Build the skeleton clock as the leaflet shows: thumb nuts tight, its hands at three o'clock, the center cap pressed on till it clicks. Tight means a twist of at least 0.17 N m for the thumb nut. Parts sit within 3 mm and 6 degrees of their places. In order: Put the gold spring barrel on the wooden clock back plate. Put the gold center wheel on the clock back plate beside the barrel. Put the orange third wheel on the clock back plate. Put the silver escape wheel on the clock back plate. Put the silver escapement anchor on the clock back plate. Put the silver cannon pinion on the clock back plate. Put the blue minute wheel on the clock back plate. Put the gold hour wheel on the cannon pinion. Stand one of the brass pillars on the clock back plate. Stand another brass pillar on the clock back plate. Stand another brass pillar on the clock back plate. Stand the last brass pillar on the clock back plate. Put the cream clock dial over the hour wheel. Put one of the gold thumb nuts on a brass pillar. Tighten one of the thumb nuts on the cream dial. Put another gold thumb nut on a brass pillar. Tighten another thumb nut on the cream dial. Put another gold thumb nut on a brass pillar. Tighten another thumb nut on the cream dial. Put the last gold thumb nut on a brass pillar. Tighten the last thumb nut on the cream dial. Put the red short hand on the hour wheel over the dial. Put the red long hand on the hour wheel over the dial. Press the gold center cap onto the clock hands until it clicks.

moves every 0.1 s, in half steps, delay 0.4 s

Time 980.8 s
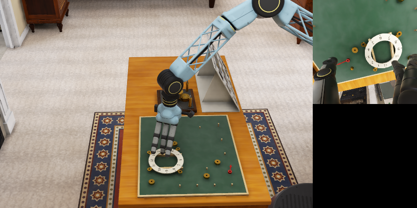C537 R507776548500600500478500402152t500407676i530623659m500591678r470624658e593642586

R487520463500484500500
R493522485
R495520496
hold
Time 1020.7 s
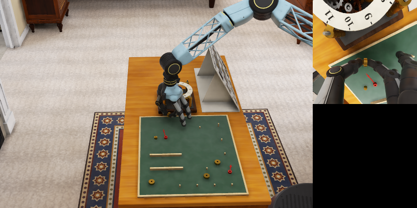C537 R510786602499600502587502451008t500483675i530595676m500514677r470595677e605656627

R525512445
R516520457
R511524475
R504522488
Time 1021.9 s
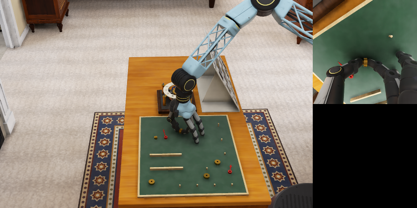C537 R522791581499600501587502451008t500483675i530595676m500514677r470595677e603651620

Rt500501500m500498500
Rt500499500m500501500
hold
Rt500499500
Rt500499500m500501500
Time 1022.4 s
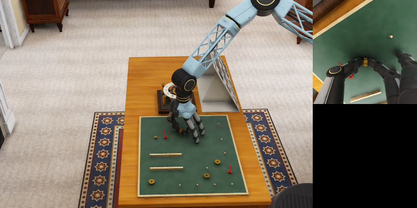C537 R522791581499600501587502451008t500483676i530595676m500514678r470595677e603652621

Rt500497500m500503500
Rt500495500m500505500
Rt500496500m500503500
Rt500498500i500508496m500503500r500509496
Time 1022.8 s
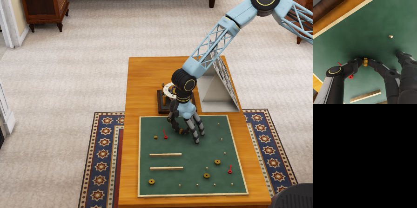C537 R522791581499600501587502451011t500481676i530595676m500516678r470595677e603652621

Ri500517491r500517491
R494504501t500496500i500517491m500505500r500517490
R492502502t500492500i500516489m500508500r500513491
R490502503t500489500i500514490m500510500r500511492
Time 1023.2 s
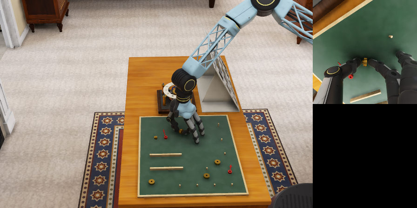C537 R522791581499600501587502451019t500477676i530596675m500520678r470597676e603652621

R491502505t500488500i500511491m500511500r500511491
R491502505t500491500m500509500r500508493
R491502505t500494500r500504496
R492502502r500505496
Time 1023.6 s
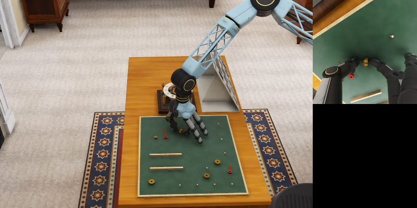C537 R521791581499600501587502451033t500471676i530617663m500527678r470616664e603652621

R492502502i500501499
hold
Rr500501499
R498504501
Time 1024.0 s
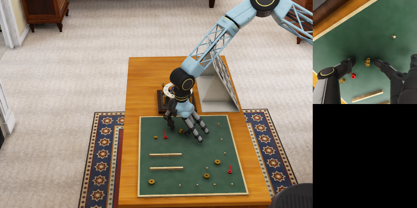C537 R520791582499600501587502451051t500462676i530624657m500536678r470621660e602653621

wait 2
R491500505
R485498507
R484498508
R487500505
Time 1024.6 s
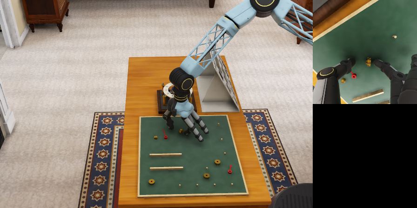C537 R520791582499600501587502451051t500461676i530625657m500536678r470625657e602653621

R490500506
R490500506
R488498507
R489496504
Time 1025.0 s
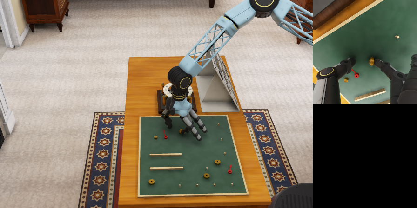C537 R517790583499600501587502451051t500461676i530625657m500536678r470625657e602654621

R490492503
R495488503
R500480500e517474509
R505474497
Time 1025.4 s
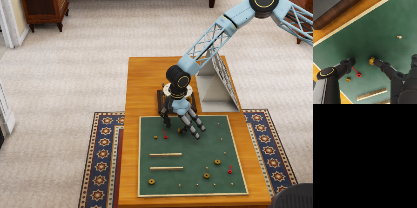C537 R516789585499600501587502451051t500461676i530625657m500536678r470625657e602654621

R505482497
hold
R497504499
hold
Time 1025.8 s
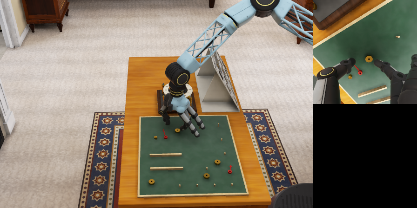C537 R516784584499600501587502451051t500461676i530625657m500536678r470625657e603652622

hold
Rt500497501m500503501
Rt500484505m500516504
Rt500464505m500535504
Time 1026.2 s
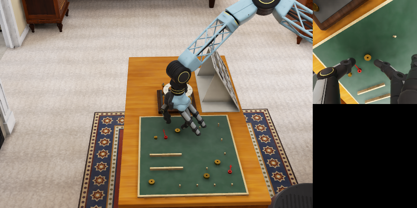C537 R516783584499600501587502451051t500461676i530625657m500536678r470625657e604651622

Rt500454500m500540501
Rt500462496m500537496
Rt500479495
Rt500488496m500511497
Rt500493497
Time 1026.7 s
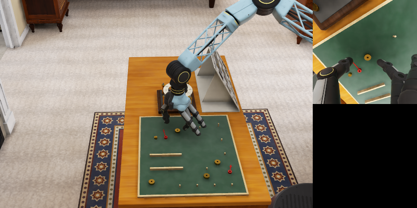C537 R516783584499600501587502451099t500439682i530625657m500561683r470625657e604651622

Rt500496498
R498504501500504500500t500502499m500497499
R498504501499508498500t500506500m500494500
R498504501499512498500t500509500m500491500
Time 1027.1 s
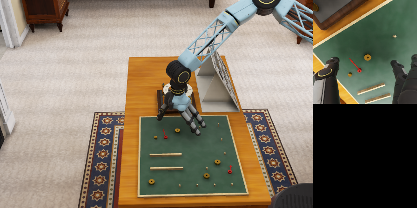C537 R516783584499600501587502451152t500409677i530625657m500590679r470625657e604651622

R497506499499514498500t500510500m500490500
R497506499500514500500t500510500m500490500
R499506498499514498500t500508499m500490499
R500506500499514498500t500507499m500490499
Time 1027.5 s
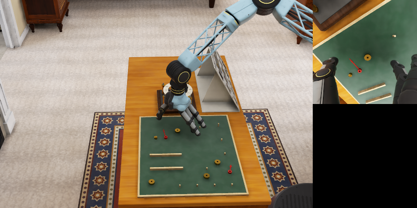C537 R517783584499600501585501448149t500412676i530625657m500585678r470625657e604651621

R498506501499514498500t500506500m500490500
R498506501499514498500t500506500m500490500
R499504498499514498500t500508500m500489500
R500506500499514498500t500509500m500488500
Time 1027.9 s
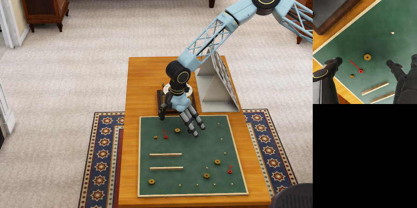C537 R517784584500600500580500440124t500424676i530625657m500571678r470625657e603650620

R500504500499514498500t500509500m500488500
R500506500499514498500t500509500m500489499
R500504500500512500500t500508500m500495500
R500506500500514500500t500509500m500496499
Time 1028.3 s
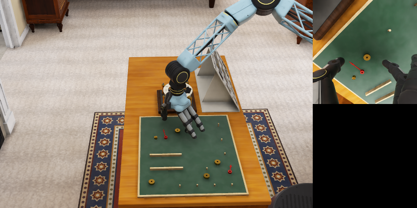C537 R517784584501600500573499432104t500431676i530625657m500558678r470625657e603650619

R498504501499514498500t500509500m500498499
R498508501499510498500t500509500m500495494
R498512501t500509495m500493489
R501516497500502500500t500510490m500491485
